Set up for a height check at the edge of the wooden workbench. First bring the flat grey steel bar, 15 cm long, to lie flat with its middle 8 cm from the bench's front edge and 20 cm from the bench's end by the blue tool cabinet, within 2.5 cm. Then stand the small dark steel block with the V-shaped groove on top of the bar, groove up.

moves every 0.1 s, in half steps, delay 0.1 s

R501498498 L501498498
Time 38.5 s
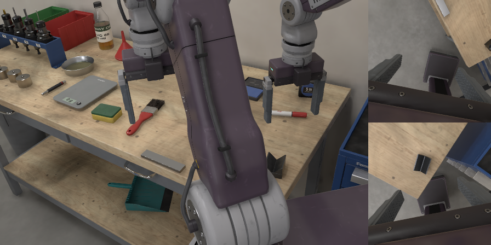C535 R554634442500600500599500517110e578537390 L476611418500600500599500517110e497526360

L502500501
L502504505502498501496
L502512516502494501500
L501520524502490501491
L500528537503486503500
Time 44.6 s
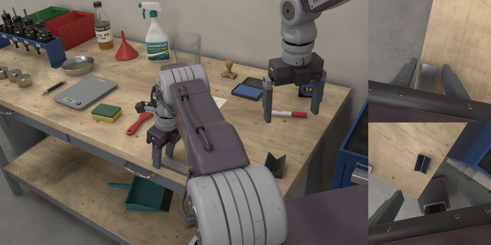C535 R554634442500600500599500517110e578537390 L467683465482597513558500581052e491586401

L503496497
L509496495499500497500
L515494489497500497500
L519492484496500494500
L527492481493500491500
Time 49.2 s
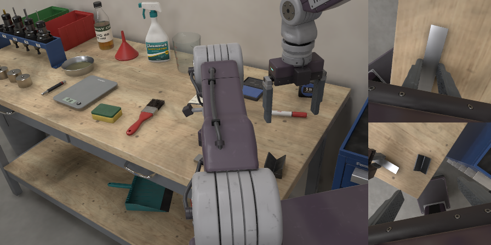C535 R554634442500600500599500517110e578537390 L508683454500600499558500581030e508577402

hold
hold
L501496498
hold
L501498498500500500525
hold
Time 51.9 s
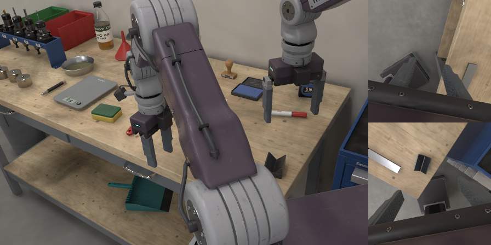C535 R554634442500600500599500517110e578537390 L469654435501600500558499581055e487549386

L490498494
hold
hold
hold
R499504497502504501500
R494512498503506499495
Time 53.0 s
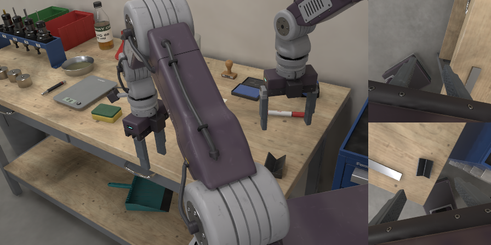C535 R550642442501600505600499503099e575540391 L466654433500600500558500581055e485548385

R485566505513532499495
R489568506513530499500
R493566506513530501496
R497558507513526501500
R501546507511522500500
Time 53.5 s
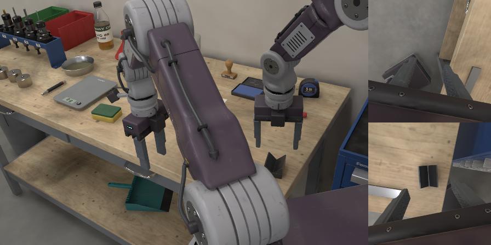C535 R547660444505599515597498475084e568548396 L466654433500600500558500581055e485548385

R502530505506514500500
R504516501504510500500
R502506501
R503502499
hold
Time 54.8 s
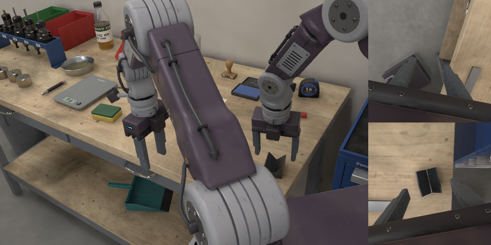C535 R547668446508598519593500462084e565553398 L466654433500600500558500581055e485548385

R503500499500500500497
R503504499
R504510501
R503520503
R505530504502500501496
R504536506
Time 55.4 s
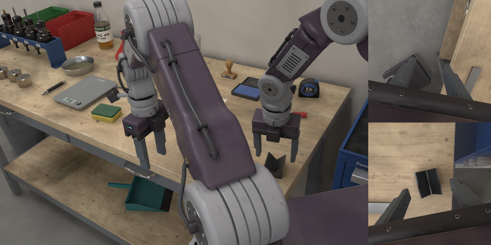C535 R547670446508598519593499462081e565555399 L466654433500600500558500581055e485548385

R503538508
R503538508
R504534506
R505522504
R504512501499500502497
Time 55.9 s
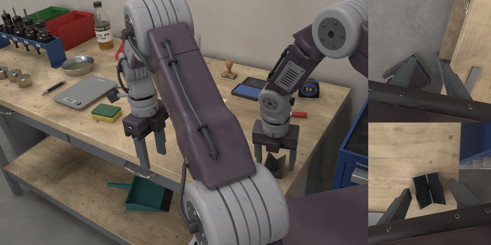C535 R548681448508598520593500462077e563563403 L466654433500600500558500581055e485548385

R503504499
hold
hold
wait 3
R503500499500500500460
R503500499500500500460
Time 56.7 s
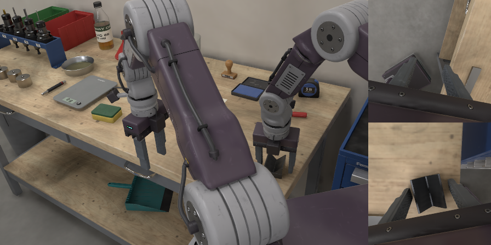C535 R548682449508598519593500462074e563564404 L466654433500600500558500581055e485548385

R501498498500500500460
R501498498500500500460
R501498498500500500490
R501498498500500500490
R501498498500500500490
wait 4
R501496498
R501494498
R501490498
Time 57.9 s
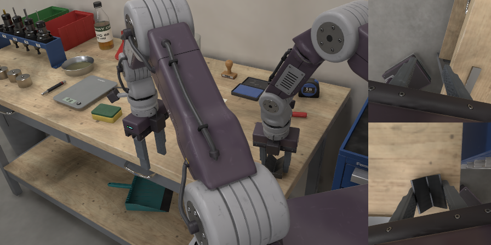C535 R548683449508598519593500462050e563564404 L466654433500600500558500581055e485548385

R501484498
R496478499502492501500
R494476498502486501500
R490470498500480500500
R483470500500476500500
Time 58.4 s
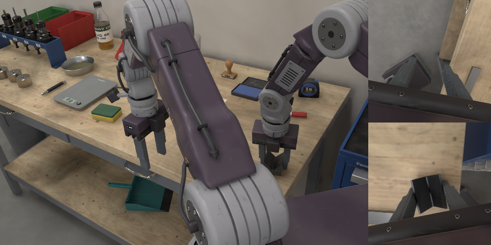C535 R547680449507598520595500467050e564562403 L466654433500600500558500581055e485548385

R478474502500474500500
R476478501500472500500
R471478503500468500500
R466478504500466500500
R464480503502466501500
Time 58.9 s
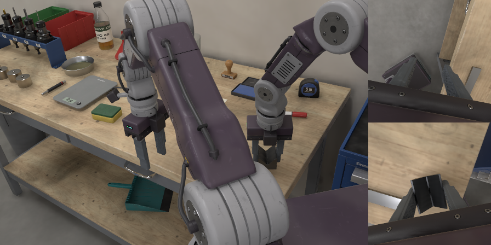C535 R541674450502598520600500492050e563559401 L466654433500600500558500581055e485548385

R462482502502464501500
R461484501500464500500
R460486503500462500500
R459490505502462501500
R460492503500462500500
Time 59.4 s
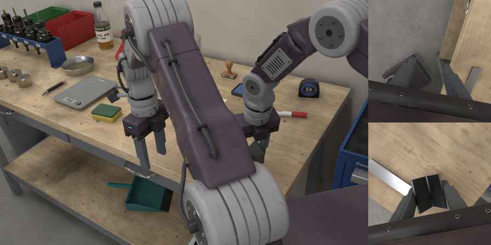C535 R530671451495598520597500525050e561561400 L466654433500600500558500581055e485548385

R461492501499462502500
R461492501499462502500
R464496503502464501500
R466496504502466501500
R467498502500468500500
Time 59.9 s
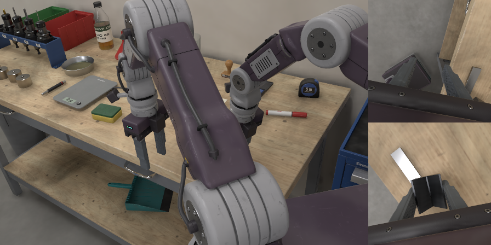C535 R519671453489598517582500557050e558566400 L466654433500600500558500581055e485548385

R469500503501470503500
R473504502501474503500
R476504501502476501500
R481506499500478500500
R486506498500482500500
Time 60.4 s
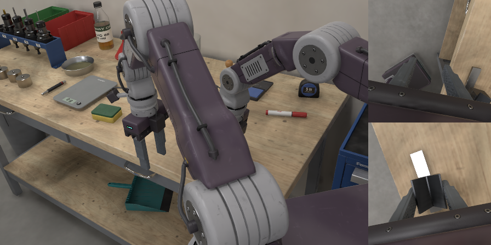C535 R511673454485598513564500577050e556573402 L466654433500600500558500581055e485548385

R493506497
R496506499
R500502500501500503500
R503500497
hold
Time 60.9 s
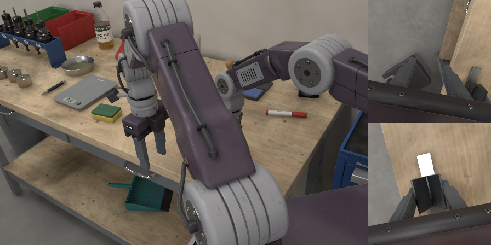C535 R508676454483598511558500582050e554579402 L466654433500600500558500581055e485548385

hold
hold
hold
R503496499
R503498499
R505502498
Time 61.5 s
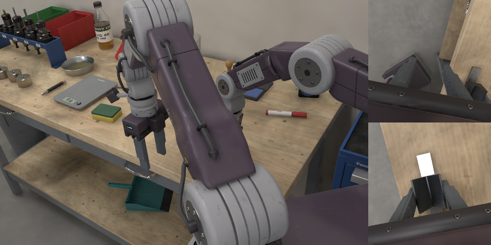C535 R508677454483598511558500582050e555579402 L466654433500600500558500581055e485548385

R505504498
R503506497
R503506499
R503504497
R503500499
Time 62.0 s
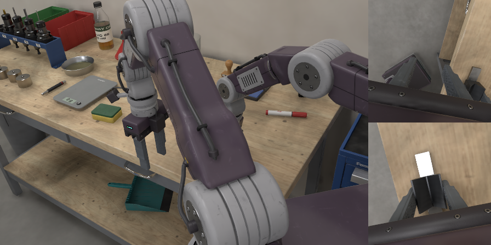C535 R508680454483598511558500582050e554581403 L466654433500600500558500581055e485548385

hold
hold
hold
R501500496500500500533
hold
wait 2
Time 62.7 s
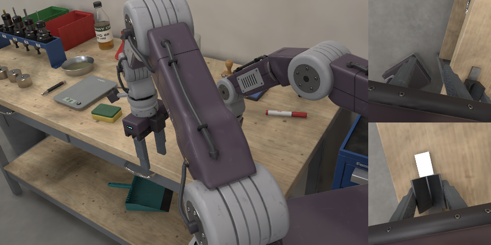C535 R508680454483598512558500582051e554582403 L466654433500600500558500581055e485548385

hold
hold
R505494498
R506486496
R509474495
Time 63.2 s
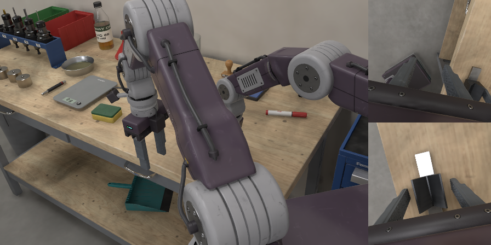C535 R508680454483598512558500582083e554582403 L466654433500600500558500581055e485548385

R509460493
R515448491
R518438488
R525432486
R530430484
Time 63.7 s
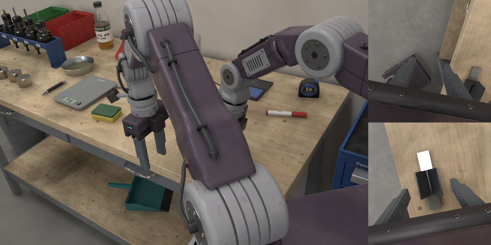C535 R511667452483598512558500582083e556570401 L466654433500600500558500581055e485548385

R536432484
R542436487
R544446487
R544458487
R536470491
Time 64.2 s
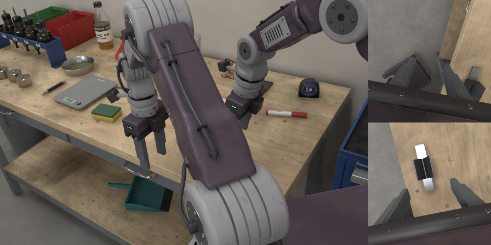C535 R521652449483598512558500582083e563553397 L466654433500600500558500581055e485548385

R526482493
R516490493
hold
hold
hold
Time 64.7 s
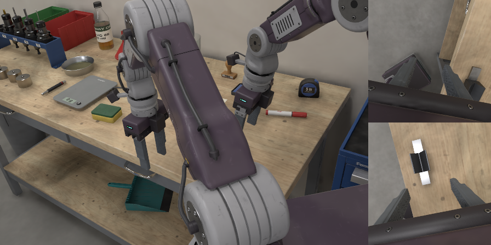C535 R525648448483598512558500582083e567548395 L466654433500600500558500581055e485549385

R503498499
hold
hold
hold
hold
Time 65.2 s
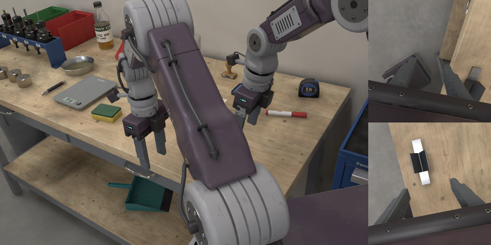C535 R525648448483598512558500582083e567548395 L466654433500600500558500581055e485548385

hold
hold
hold
hold
hold
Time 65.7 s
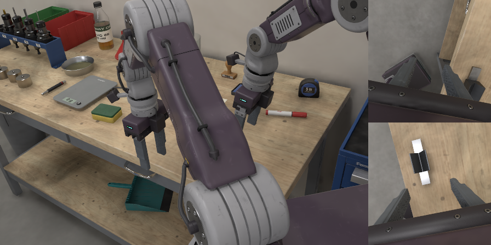C535 R525648448483598512558500582083e567548395 L466654433500600500558500581055e485548385

done
